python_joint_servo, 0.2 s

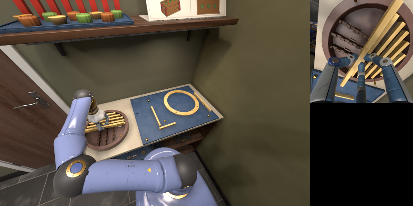R joints -83 68 -87 87 67 89 2, 458 321 945, -1 -1 -100, 100 -8 -1, 15, tips 0 -18 147, 13 7 146, -13 8 146. Torso joints 507. Base. Camera 16 125 1531, 65 -23 -73, -33 -94 0
arm.servo_j([-1.447, 1.182, -1.514, 1.516, 1.173, 1.546, 0.032])
arm.gripper.move(0.015)
arm.move_thumb(0.000, -0.018, 0.147)
arm.move_index(0.013, 0.007, 0.146)
arm.move_middle(-0.013, 0.008, 0.146)
torso.move(0.507)
base.move(0.000, 0.000, 0.000)

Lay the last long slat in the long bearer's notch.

arm.servo_j([-1.447, 1.187, -1.502, 1.520, 1.187, 1.530, 0.031])
arm.gripper.move(0.014)
arm.move_thumb(0.000, -0.016, 0.146)
arm.move_index(0.013, 0.006, 0.146)
arm.move_middle(-0.014, 0.007, 0.146)
